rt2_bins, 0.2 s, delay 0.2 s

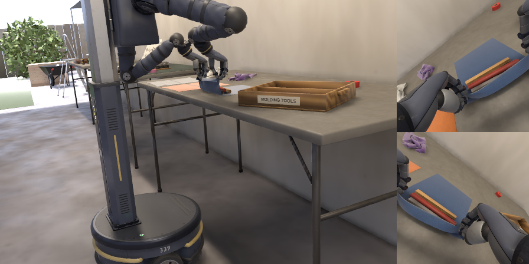R 386 -103 886, 0 7 -100, 100 -3 0, 0, tips 14 45 122, 17 57 126, 4 53 124, -12 49 122, -28 50 109. L 391 88 871, 0 -7 -100, -100 2 0, 0, tips 16 -44 122, 21 -57 125, 4 -54 124, -12 -51 122, -27 -52 109. Base. Camera -418 -1678 1086, 39 89 -25, 91 -42 -8

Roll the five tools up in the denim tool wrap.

0 132 128 130 128 128 128 255 128 128 128 128 128 128 128 128 128 128 128 128 128 128 128 132 128 131 128 128 128 253 128 128 128 128 128 128 128 128 128 128 128 128 128 128 128 128 128 128
